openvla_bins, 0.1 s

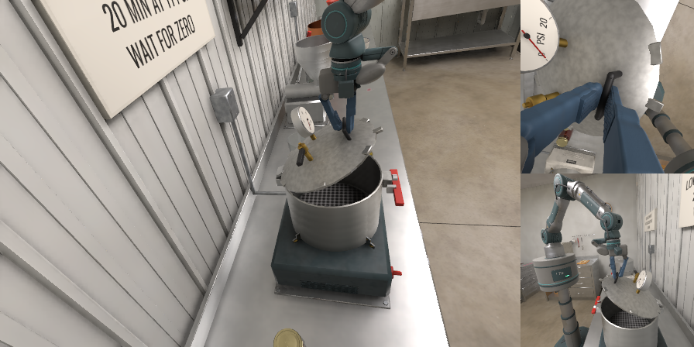R 220 -120 705, 19 76 61, 95 0 -30, 9. Camera 846, -20 -77 -61

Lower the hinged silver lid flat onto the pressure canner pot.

137 138 133 128 128 128 0
